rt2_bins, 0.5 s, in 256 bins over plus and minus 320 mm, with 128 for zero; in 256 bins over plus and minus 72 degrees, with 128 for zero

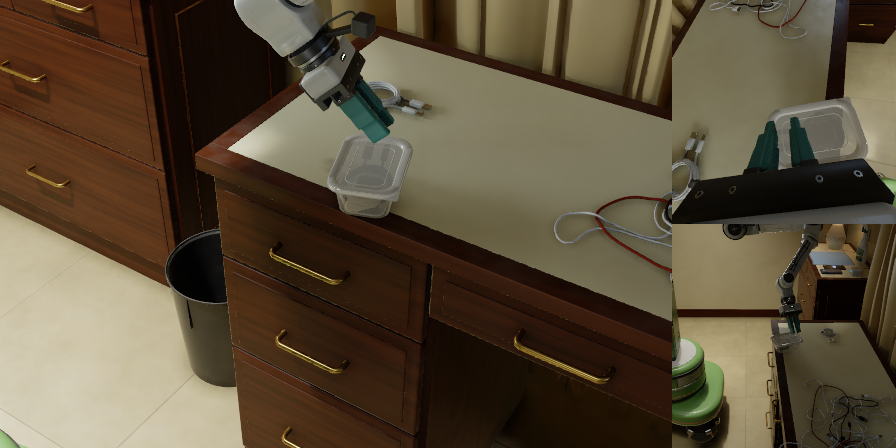R 605 -339 87, 22 -61 -76, -94 -34 0, 19. Camera -319 -884 760, 65 44 -62, 55 -83 -1

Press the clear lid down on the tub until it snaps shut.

0 115 123 121 128 128 128 203
